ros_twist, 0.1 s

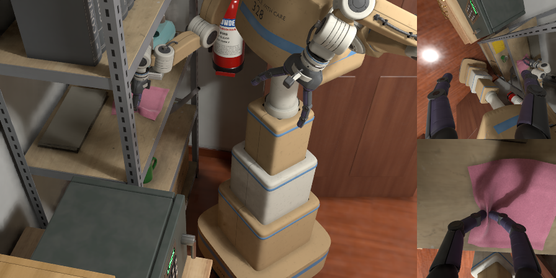R 442 -299 974, 13 -12 -98, -68 -73 0, 2, tips 0 -7 147, 0 11 147. L 350 338 1411, 22 -34 -91, 29 -87 39, 126, tips 0 75 146, 0 -74 147. Camera 1008 1009 2200, -40 -59 -70, -83 55 1

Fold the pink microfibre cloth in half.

right_twist: {linear: {x: 0.000, y: -0.007, z: 0.052}, angular: {x: 0.00, y: 0.00, z: 0.00}}
right_gripper: {position: 0.000}
right_thumb: {thumb_x: 0.000, thumb_y: 0.000, thumb_z: 0.000}
right_index: {index_x: 0.000, index_y: 0.000, index_z: 0.000}
left_twist: {linear: {x: 0.000, y: 0.000, z: 0.000}, angular: {x: 0.00, y: 0.00, z: 0.00}}
left_gripper: {position: 0.126}
left_thumb: {thumb_x: 0.000, thumb_y: 0.000, thumb_z: 0.000}
left_index: {index_x: 0.000, index_y: 0.000, index_z: 0.000}
